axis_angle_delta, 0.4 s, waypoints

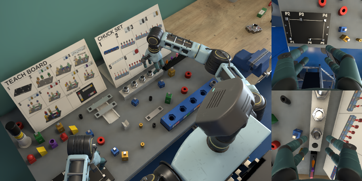R 589 -236 93, 1 0 -100, 99 13 1, 46, tips 18 -31 131, 19 31 131, -19 31 131, -19 -31 131. L 306 330 191, 0 0 -100, 4 -100 0, 44, tips 19 30 131, 19 -30 131, -19 -30 131, -19 30 131. Base. Camera -24 393 1119, 44 -37 -82, -64 -77 0

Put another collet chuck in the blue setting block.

right position: 0.1 -0.1 -2.5; gripper: 3.1; thumb: 0.0 0.8 0.0; index: 0.0 -0.8 0.0; middle: 0.0 -0.8 0.0; ring: 0.0 0.8 0.0
left position: 0.0 -0.1 0.0; gripper: 4.3; thumb: 0.0 0.0 0.0; index: 0.0 0.0 0.0; middle: 0.0 0.0 0.0; ring: 0.0 0.0 0.0
base: 0.1 0.1 0.0
